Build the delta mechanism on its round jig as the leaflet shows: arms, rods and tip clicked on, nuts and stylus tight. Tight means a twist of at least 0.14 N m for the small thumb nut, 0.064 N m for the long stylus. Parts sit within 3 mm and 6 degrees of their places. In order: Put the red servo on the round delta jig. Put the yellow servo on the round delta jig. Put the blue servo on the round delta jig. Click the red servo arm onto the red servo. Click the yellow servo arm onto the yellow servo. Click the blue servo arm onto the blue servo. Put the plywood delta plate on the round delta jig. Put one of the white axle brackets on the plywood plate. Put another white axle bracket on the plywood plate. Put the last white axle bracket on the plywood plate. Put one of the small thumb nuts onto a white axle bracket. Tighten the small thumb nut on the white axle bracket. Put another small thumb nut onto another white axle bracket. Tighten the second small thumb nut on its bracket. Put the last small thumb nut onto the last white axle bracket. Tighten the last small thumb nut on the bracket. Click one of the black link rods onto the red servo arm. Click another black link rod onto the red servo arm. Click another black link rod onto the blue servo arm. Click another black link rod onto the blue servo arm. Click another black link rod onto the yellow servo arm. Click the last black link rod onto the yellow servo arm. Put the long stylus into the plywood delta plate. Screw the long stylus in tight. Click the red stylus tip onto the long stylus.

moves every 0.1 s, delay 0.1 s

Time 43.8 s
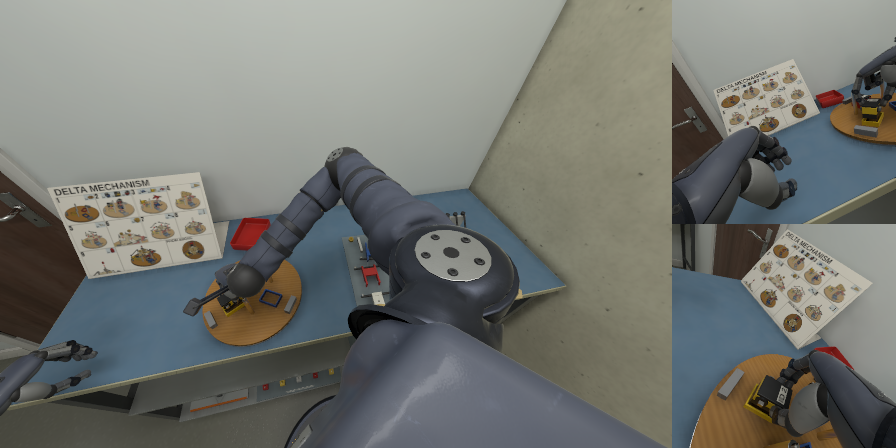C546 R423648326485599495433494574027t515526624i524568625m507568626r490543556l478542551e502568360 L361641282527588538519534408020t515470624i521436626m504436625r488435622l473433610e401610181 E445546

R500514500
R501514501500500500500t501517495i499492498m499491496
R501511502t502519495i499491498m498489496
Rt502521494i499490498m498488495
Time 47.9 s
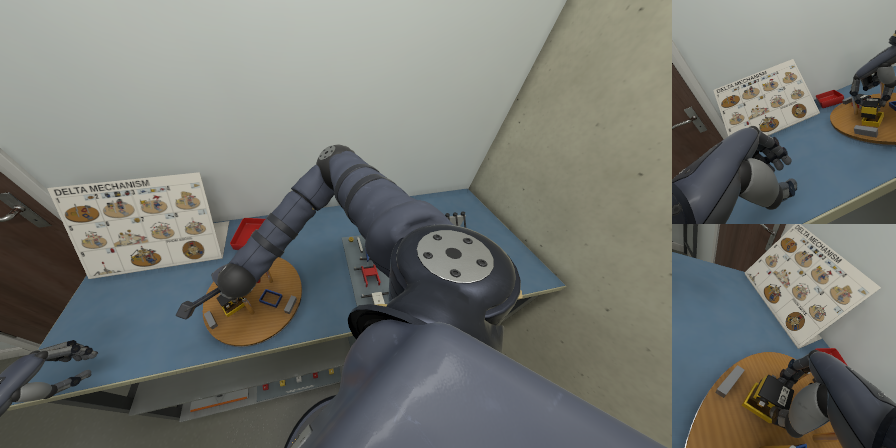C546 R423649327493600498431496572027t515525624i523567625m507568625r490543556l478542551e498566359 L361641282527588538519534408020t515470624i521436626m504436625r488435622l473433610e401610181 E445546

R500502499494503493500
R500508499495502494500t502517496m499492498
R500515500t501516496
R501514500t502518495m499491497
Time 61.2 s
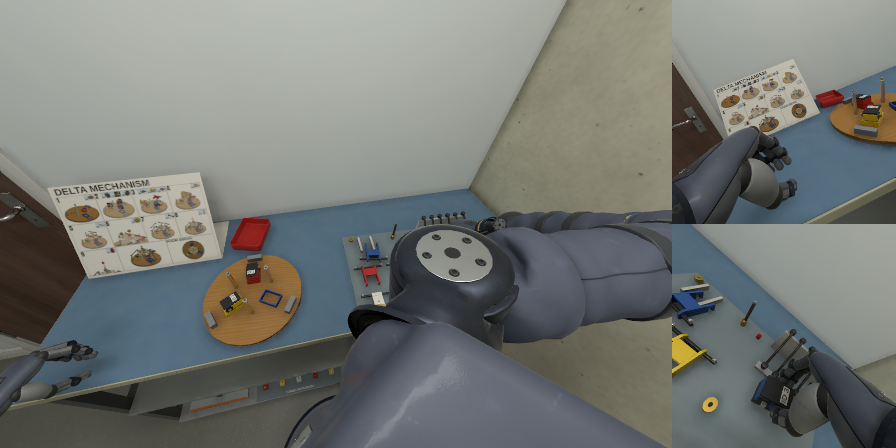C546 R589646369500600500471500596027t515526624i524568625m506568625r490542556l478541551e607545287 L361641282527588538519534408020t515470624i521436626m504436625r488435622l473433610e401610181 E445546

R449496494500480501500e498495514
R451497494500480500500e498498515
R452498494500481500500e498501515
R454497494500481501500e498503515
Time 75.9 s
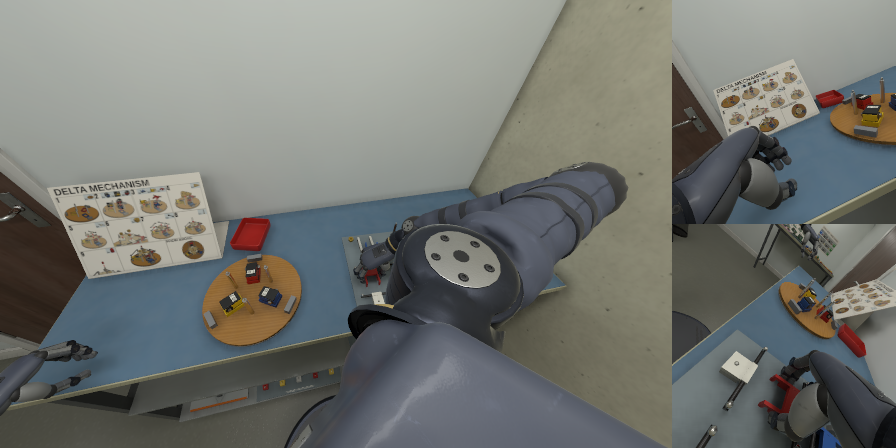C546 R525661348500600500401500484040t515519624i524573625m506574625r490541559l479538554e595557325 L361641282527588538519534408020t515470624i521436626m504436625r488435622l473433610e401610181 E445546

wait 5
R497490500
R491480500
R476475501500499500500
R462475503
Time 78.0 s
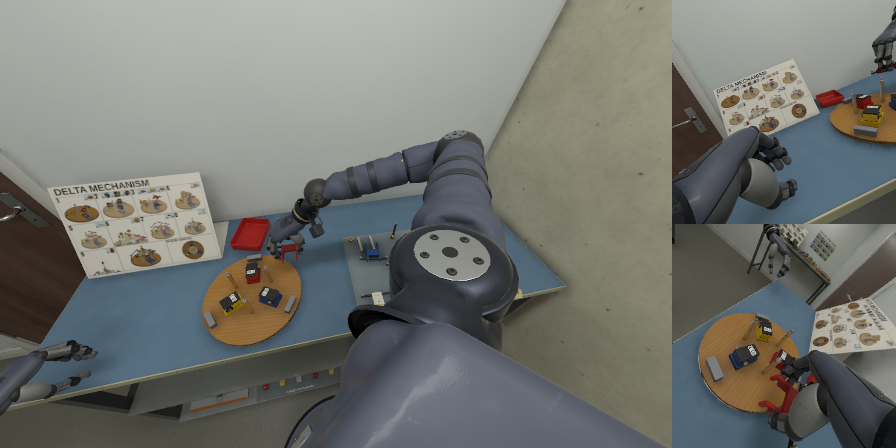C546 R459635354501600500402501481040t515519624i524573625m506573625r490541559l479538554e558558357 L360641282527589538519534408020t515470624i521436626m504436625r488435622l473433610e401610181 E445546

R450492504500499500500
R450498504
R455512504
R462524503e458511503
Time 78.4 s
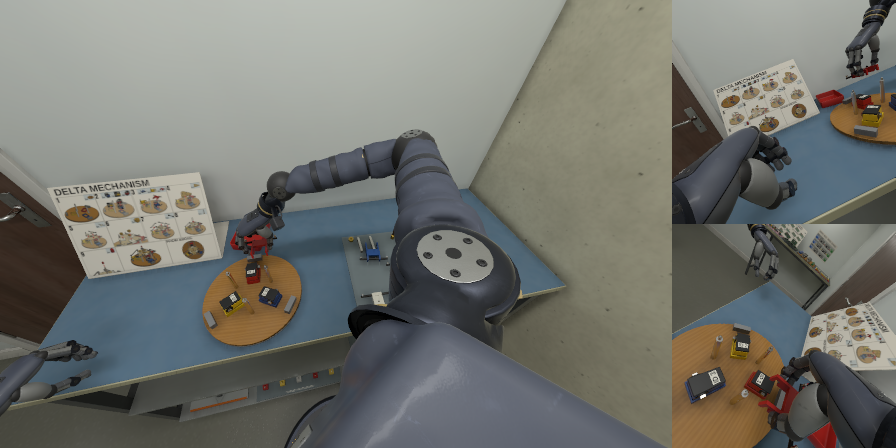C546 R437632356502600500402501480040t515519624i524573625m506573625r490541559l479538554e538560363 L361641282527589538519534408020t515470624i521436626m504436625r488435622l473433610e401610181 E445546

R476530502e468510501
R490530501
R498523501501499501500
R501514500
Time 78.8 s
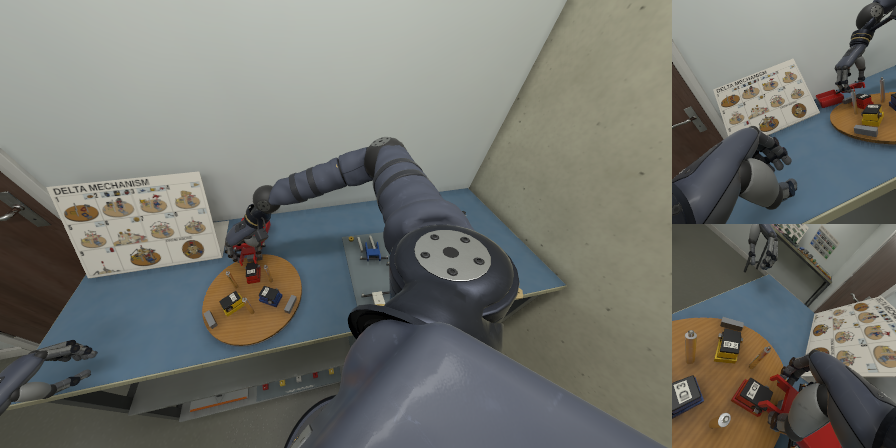C546 R428644356502600500402502480040t515519624i524573625m506573625r490541559l479538554e524564363 L361641282527588538519534408020t515470624i521436626m504436625r488435622l473433610e401610181 E445546

hold
R501502500
hold
hold
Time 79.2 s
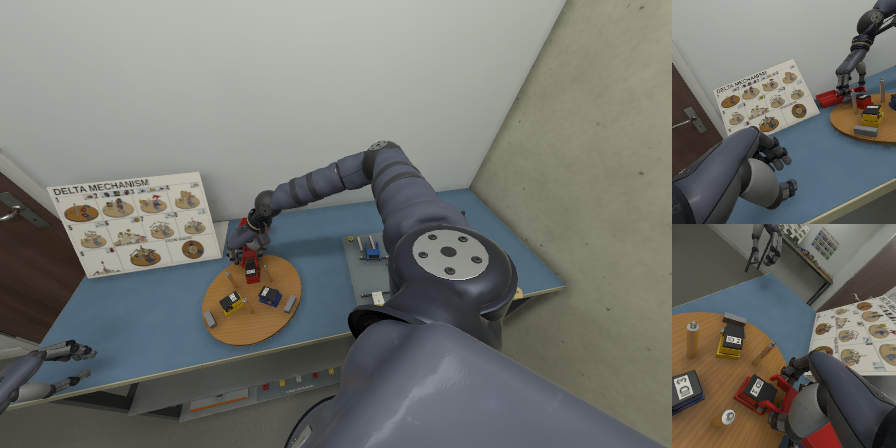C546 R428647356501600500402501479040t515519624i524573625m506573625r490541559l479538554e523566363 L361641282527588538519534408020t515470624i521436626m504436625r488435622l473433610e401610181 E445546

hold
R501500499505501501500
R501501498509501502500
R501501497510501503500
R501502498510500503500
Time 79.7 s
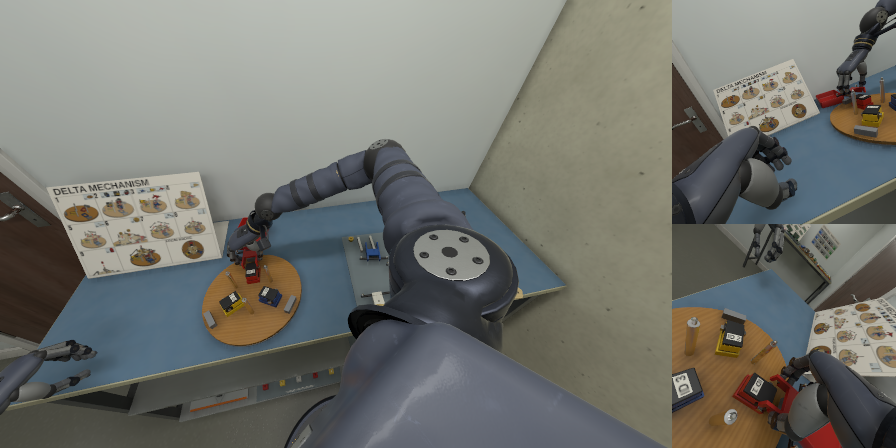C546 R428647356500600507402501480040t515519624i524573625m506573625r490541559l479538554e524565363 L361641282527588538519534408020t515470624i521436626m504436625r488435622l473433610e401610181 E445546

R500507499506500502500
R500512500502500501500
R500511500
R500507500
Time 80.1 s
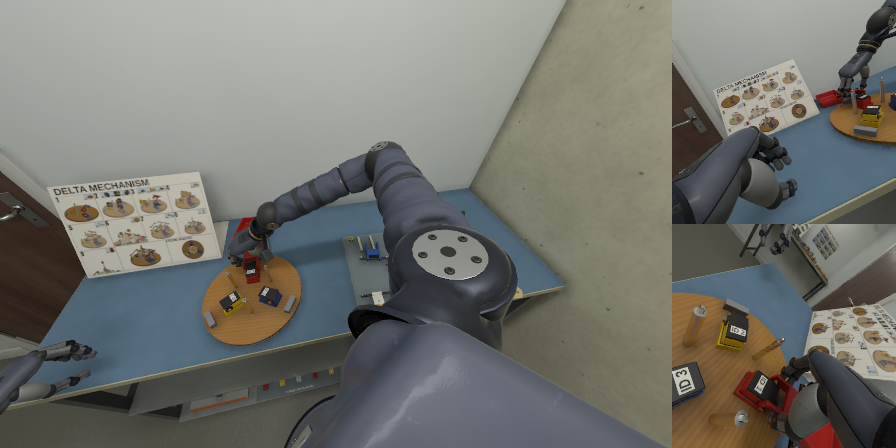C546 R428650356497599516402500480040t515519624i524573625m506573625r490541559l479538554e524567363 L361641282527588538519534408020t515470624i521436626m504436625r488435622l473433610e401610181 E445546

hold
hold
hold
R500504500
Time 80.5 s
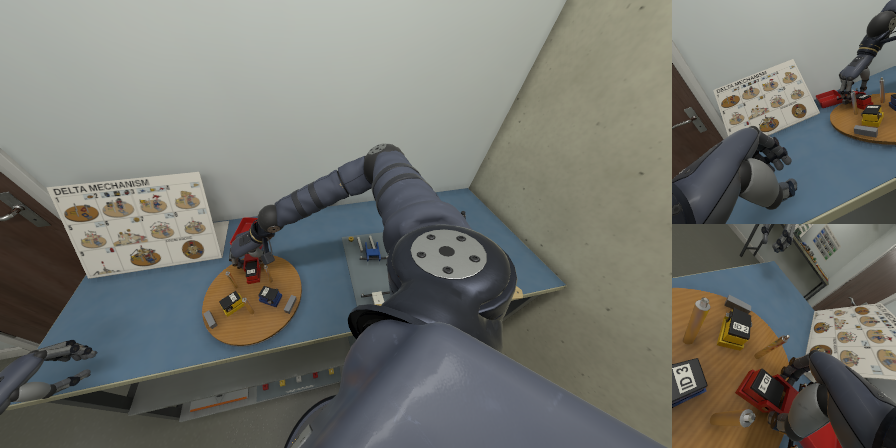C546 R428652356496599516402499480040t515519624i524573625m506573625r490541559l479538554e524568363 L361641282527588538519534408020t515470624i521436626m504436625r488435622l473433610e401610181 E445546

R500507500
R500509500
R501511500
R501514500
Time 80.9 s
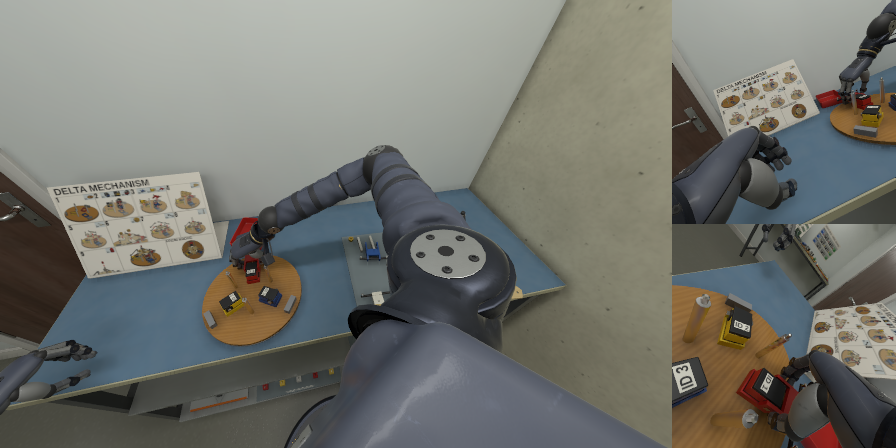C545 R428653356496599516402499480040t515518624i524572625m506573625r490541559l479538554e523569363 L360640282527588538519534408020t515470624i521436626m504436625r488435622l473433610e401610181 E445546

R501517500
hold
R502515501
R502509501
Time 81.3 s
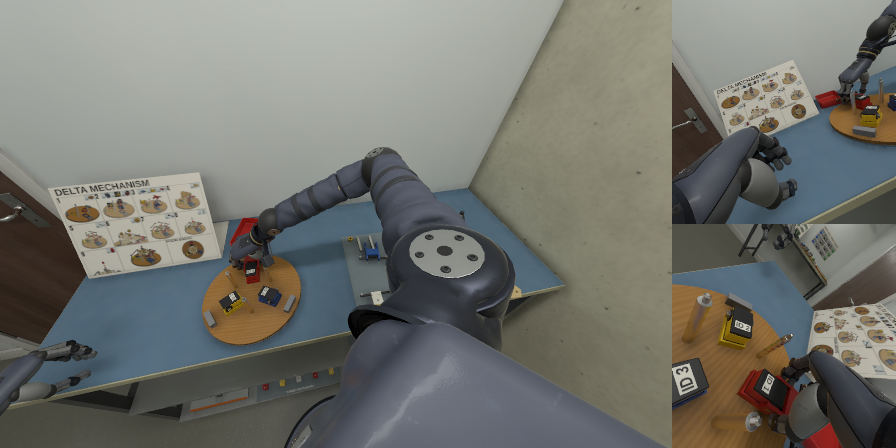C545 R427654357495598517402498481040t513517624i523571625m506572624r490541559l479538554e522570364 L360640282526588538519534408020t515470624i521436626m504436625r488435622l473433610e400610182 E445546

R502502501
R502499501
R502496501
hold
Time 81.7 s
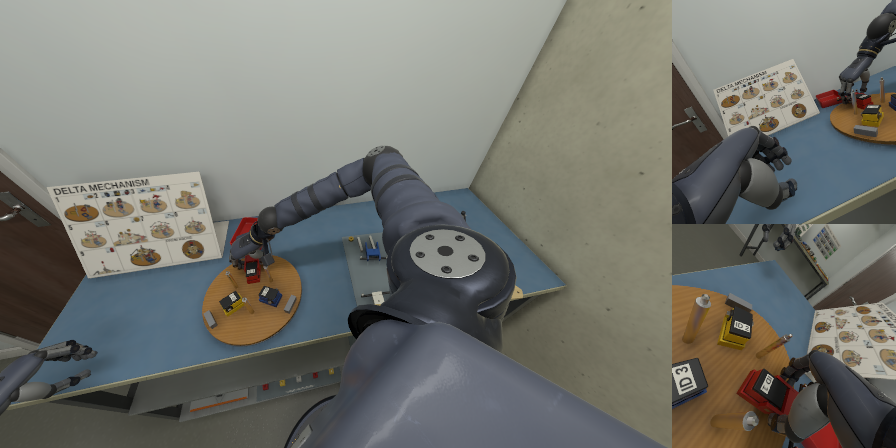C546 R428653356496599516402500480040t514517624i524571625m506572625r490541559l479538554e524569363 L361641282527588538519534408020t515470624i521436626m504436625r488435622l473433610e401610181 E445546

R501497500
hold
hold
hold
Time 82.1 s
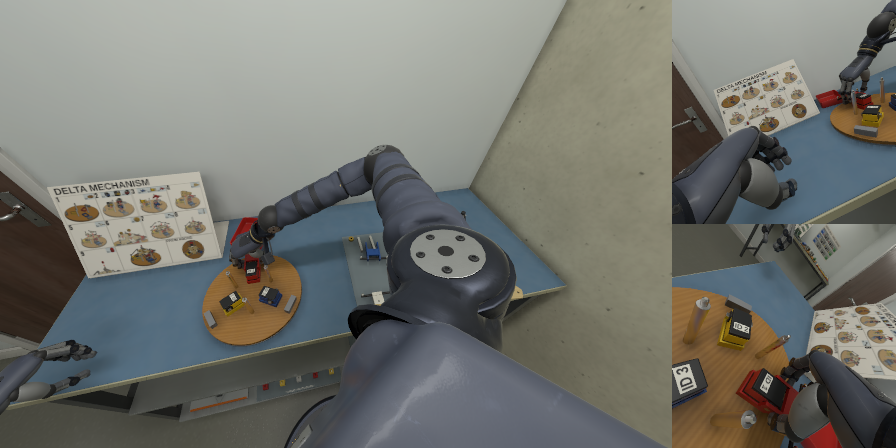C546 R428652356496599516402499480040t515517624i524572625m506572625r490541559l479538554e524568363 L361640282527588538519534408020t515470624i521436626m504436625r488435622l473433610e401610181 E445546

R501502500
R501503500
hold
hold
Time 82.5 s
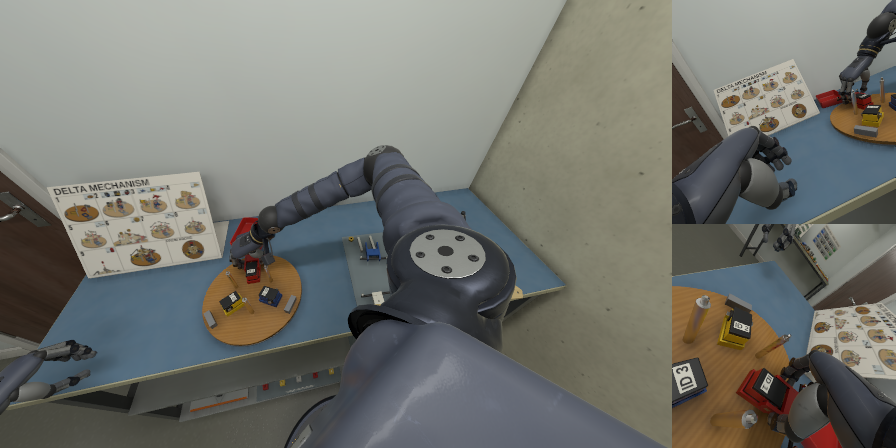C546 R428653356496599516402499480040t515517624i524572625m506572625r490541559l479538554e524569363 L361641282527588538519534408020t515470624i521436626m504436625r488435622l473433610e401610181 E445546

R501501500
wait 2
Rt502527493i499487497m500488496
Rt500506499i500497499m500497499
Rt500499500i500501500m500501500
Rt500498500i500502500m500502500
Rt500497500i500503500m500503500
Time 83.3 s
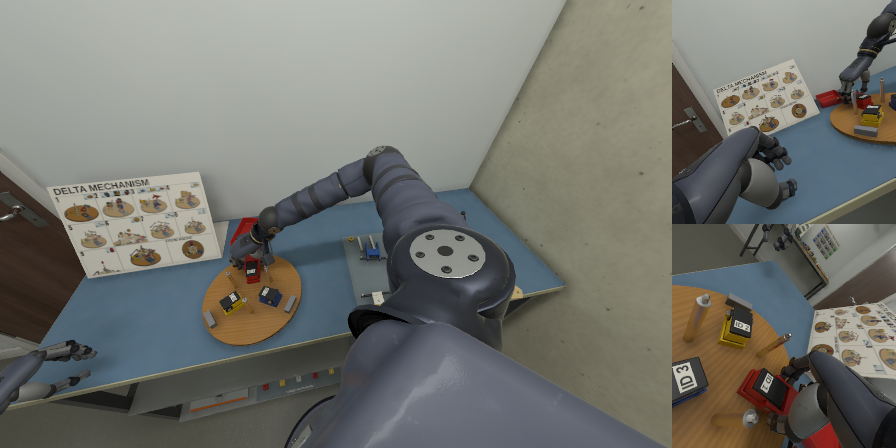C546 R428653356496599516402499480042t515516624i524573625m506574625r490541559l479538554e524569363 L361641282527588538519534408020t515470624i521436626m504436625r488435622l473433610e401610181 E445546

Rt500495500i500505500m500505500r500500501l500500501
Rt500494500i500509500m500509500r500500503l500500503
Rt500496500i500506500m500506500r500500504
Rt500499500m500503500l500500503
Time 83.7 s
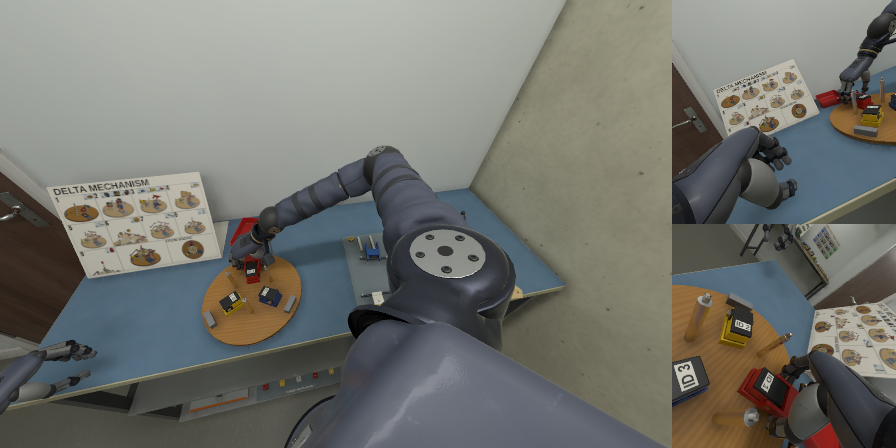C546 R428653356496599516402500480053t515511624i524579626m506579625r491541560l479538555e524569363 L361641282527588538519534408020t515470624i521436626m504436625r488435622l473433610e401610181 E445546

Rt500501500r499500503l500501502
Rl500500501
Rr500500502l500500501
Rr500500502l500500501
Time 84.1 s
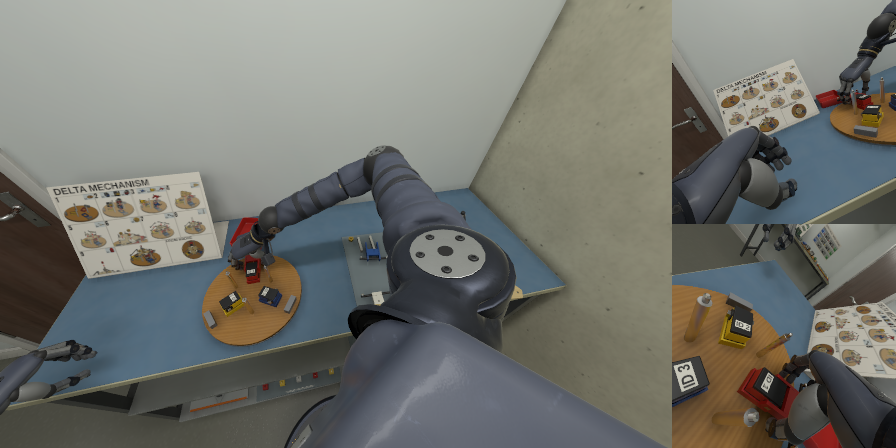C546 R428653356496599516402500480057t515511624i524582625m506583625r490541565l479539559e524569363 L361641282527588538519534408020t515470624i521436626m504436625r488435622l473433610e401610181 E445546

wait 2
R500489500
R502477500e506486502
R510465500499501500500
R520460499
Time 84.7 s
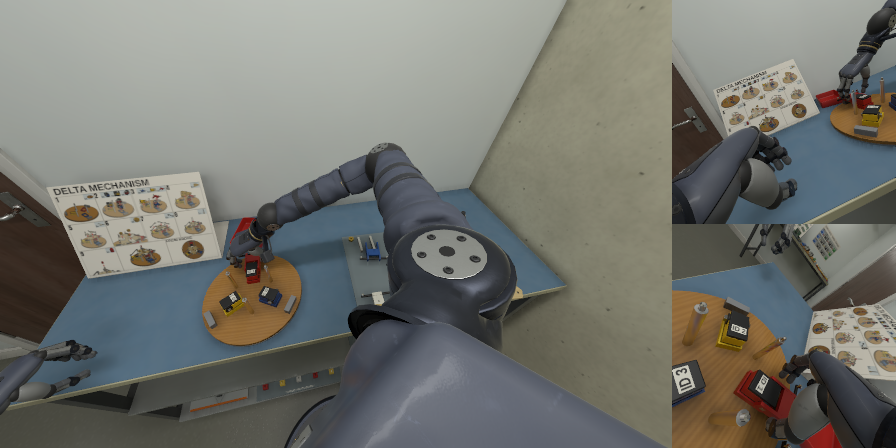C546 R429649356496599516402500480057t515511624i524582625m506582625r490541566l478539560e525566363 L361641282527588538519534408020t515470624i521436626m504436625r488435622l473433610e401610181 E445546

R534467498498500500500
R545480498498500499500
R551492499498501499500
R553500499498501499500
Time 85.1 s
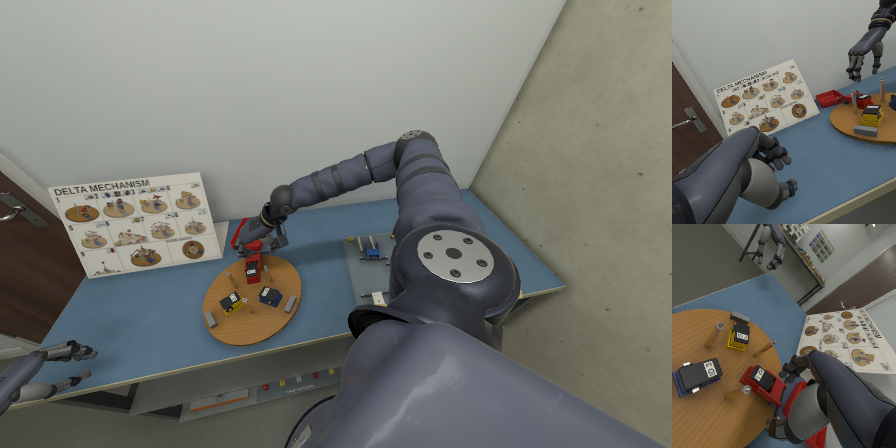C546 R442635356497599514402499481057t515511624i524582625m506582625r490541566l478539560e541560362 L361641282527588538519534408020t515470624i521436626m504436625r488435622l473433610e401610181 E445546

R553505498497500499500
R552506498
R552506498498500499500
R553507498498501499500
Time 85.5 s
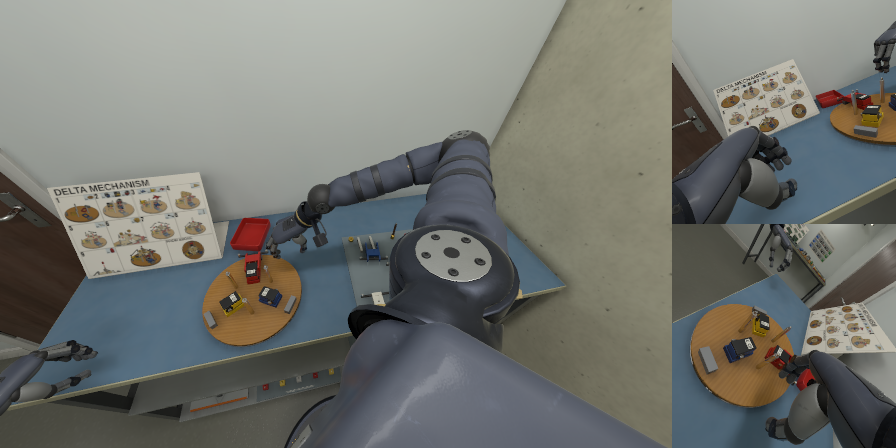C546 R465636355497599511402499482057t515511624i524582625m506582625r490541566l478539560e562557355 L361641282527588538519534408020t515470624i521436626m504436625r488435622l473433610e401610181 E445546

R552507499498501499500
R552507498498500499500e538492471
R552506498498500499500e535493468
R552506498498500500500e532493466
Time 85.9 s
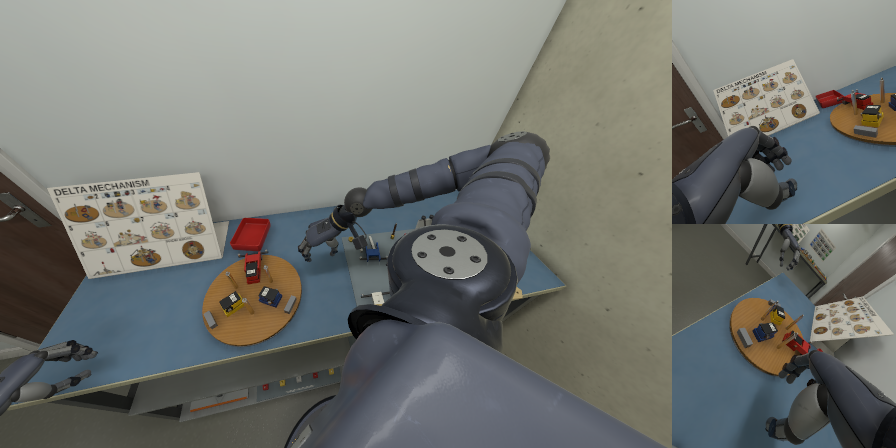C546 R488639354498600509401500483057t515511624i524582625m506582625r490541566l478539560e580553343 L361641282527588538519534408020t515470624i521436626m504436625r488435622l473433610e401610181 E445546

R552507499498500500500e528495466
R552507499498501499500e528498463
R552506499498501499500e525501462
R552506498498500499500e522503462
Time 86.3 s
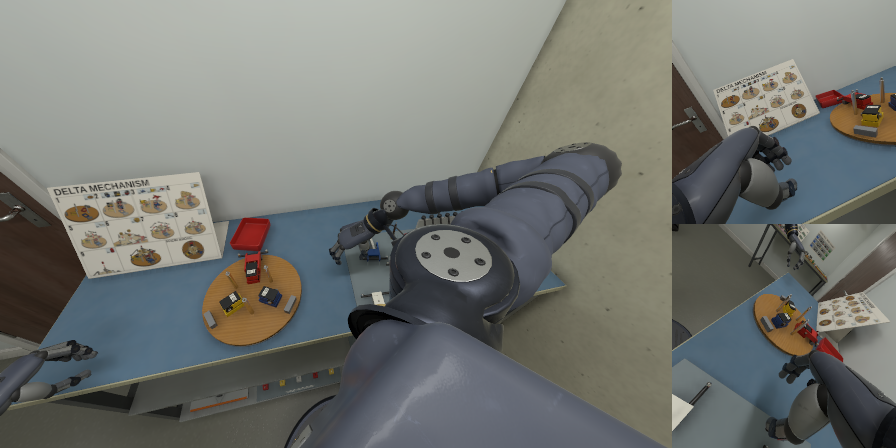C546 R510642354499600506401500484057t515511624i524582625m506582625r490541566l478539560e593551327 L361641282527588538519534408020t515470624i521436626m504436625r488435622l473433610e401610181 E445546

R552507498498500499500
R552508499498500499500
R552510499498500499500
R549512499498500500500
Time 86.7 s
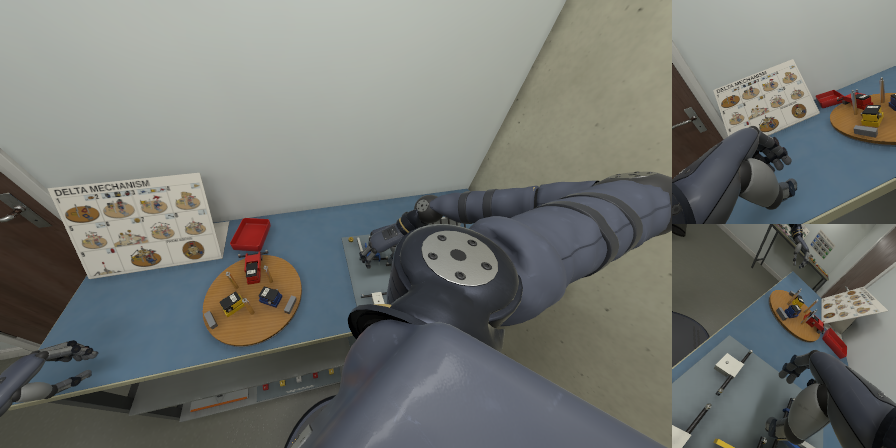C546 R533645353499600503401500484057t515511624i524582625m506582625r490541566l478539560e602553311 L360641282527588538519534408020t515470624i521436626m504436625r488435622l473433610e401610181 E445546

R541514499498500500500
R530514499
R518513500499501499500
R508510500
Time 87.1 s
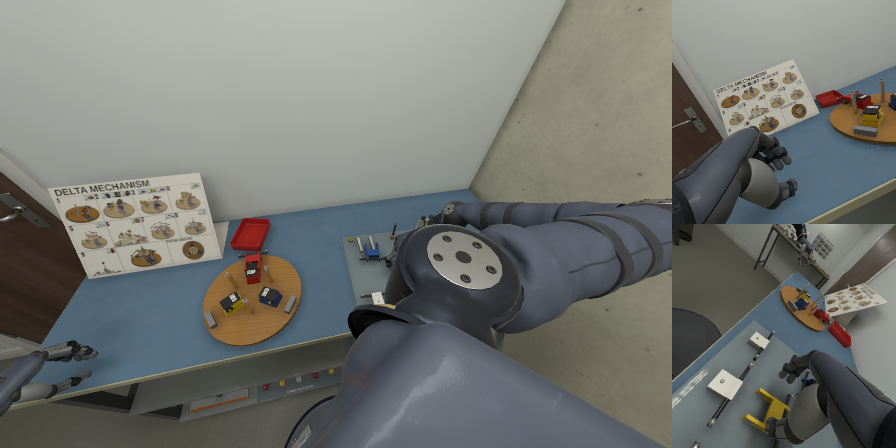C546 R551651352499600501401499485057t515511624i524582625m506582625r490541566l478539560e604558303 L360641282527588538519534408020t515470624i521436626m504436625r488435622l473433610e401610181 E445546

R502505500
R500502500
hold
hold
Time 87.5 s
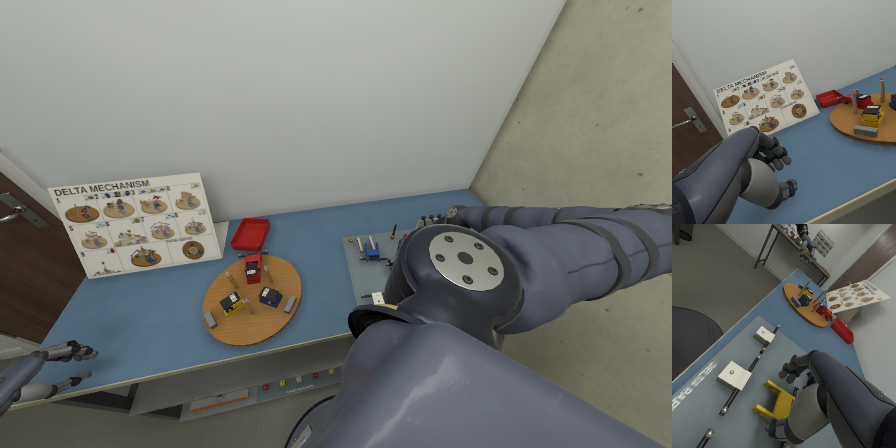C546 R553654352500600500401500485057t515511624i524582625m506582625r490541566l478539560e604559303 L361641282527588538519534408020t515470624i521436626m504436625r488435622l473433610e401610181 E445546

R501501501500499499500
R501503501
R500511501
R500518501500499500500
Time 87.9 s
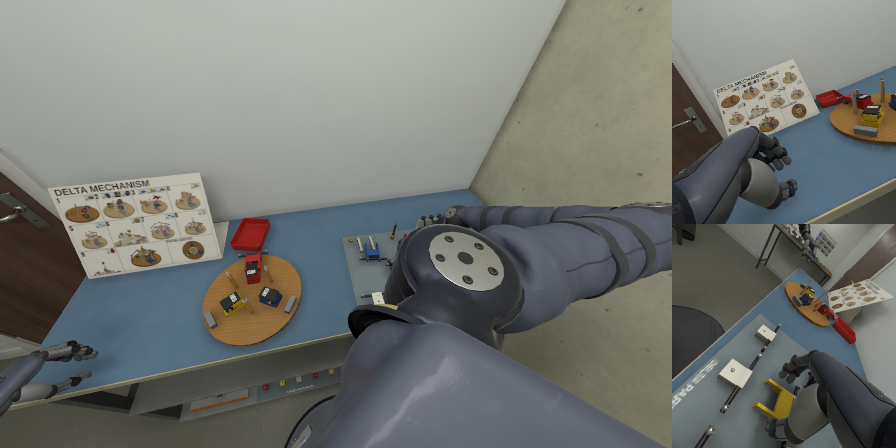C546 R554655352500600500401500484057t515511624i524582625m506582625r490541566l478539560e604559304 L361641282527588538519534408020t515470624i521436626m504436625r488435622l473433610e401610181 E445546

R500516500
R500510500
hold
hold
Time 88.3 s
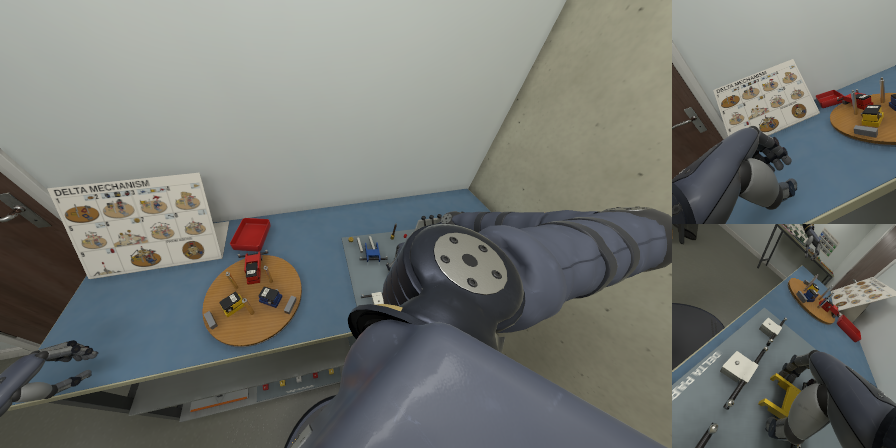C546 R553661353500600500401500483057t515511624i524582625m506582625r490541566l478539560e603563306 L360641282527589538519534408020t515470624i521436626m504436625r488435622l473433610e401610181 E445546

hold
Rt500505500i500495500m500495500
hold
Rt500505500i500495500
Rt500504500i500495500m500495500
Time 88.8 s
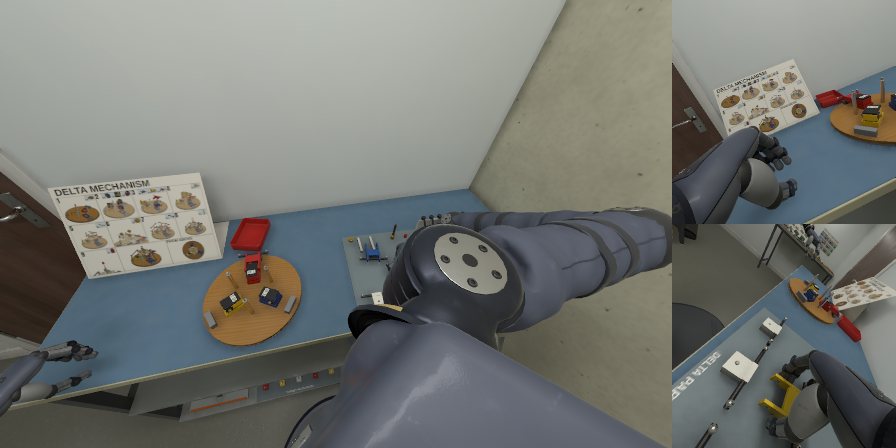C546 R553661353500600500401500483050t515514624i524579625m506579625r490541566l478539560e603563306 L361641282527588538519534408020t515470624i521436626m504436625r488435622l473433610e401610181 E445546

Rt500504500i500495500m500495500
Rt500504500i500495500
Rt501506499
Rt502521496i499491498m500492498r500500498l501501498
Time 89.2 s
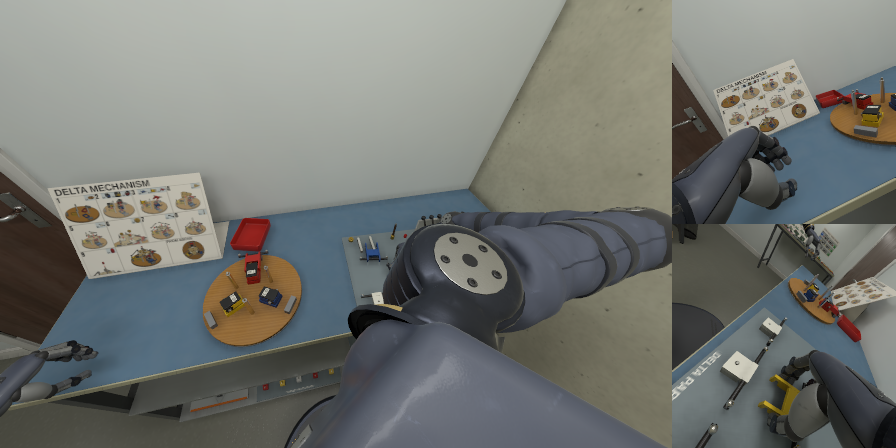C546 R553661353500600500401500484043t515516624i524575626m506575625r490541566l478539560e603563306 L361641282527588538519534408020t515470624i521436626m504436625r488435622l473433610e401610181 E445546

Rt503534490i498484496m499485495r500500497
Rt503538488i498481495m499483494l501500497
Rt504538487i498479494m499481493r500500497l501500497
Rr500500497
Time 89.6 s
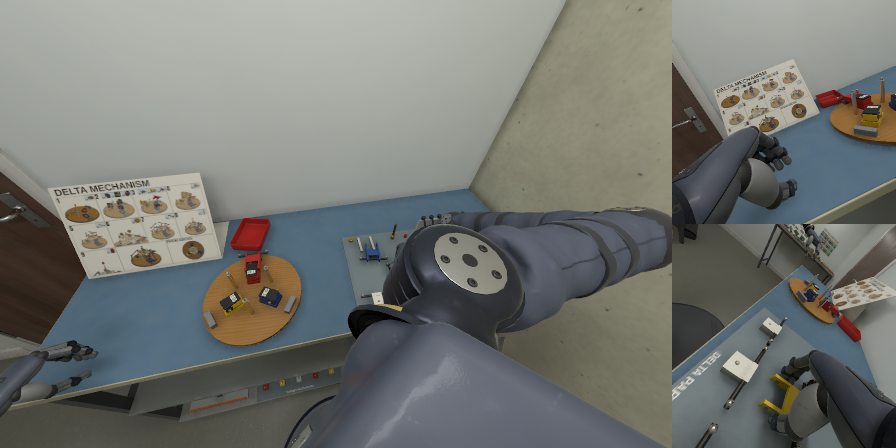C546 R553661353500600500401500484040t515519624i524574625m506574625r490541564l479540557e603563306 L361641282527588538519534408020t515470624i521436626m504436625r488435622l473433610e401610181 E445546

Rl500500498
Ri497481495m500481493r500500497l500500498
Rt503534489i497483496m500482494l500500498
Rl501499500
